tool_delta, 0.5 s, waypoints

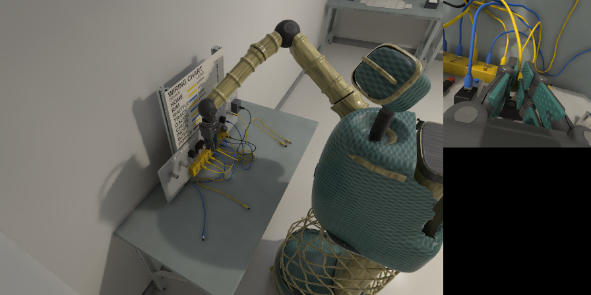R -92 923 952, 0 100 -1, -50 0 -87, 10. Base. Camera 1109, -3 70 71, 100 5 0

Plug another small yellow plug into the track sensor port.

R497505498500500500490 B500500500
